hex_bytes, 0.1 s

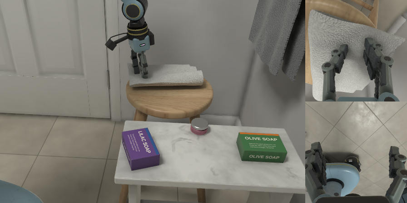R -261 344 -218, 0 100 1, -73 0 -68, 104. L -18 478 883, 11 99 6, -37 -1 93, 30. Camera 955, 2 56 83, 100 -4 0

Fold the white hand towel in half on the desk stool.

800800800800800800000800800800800800800B56
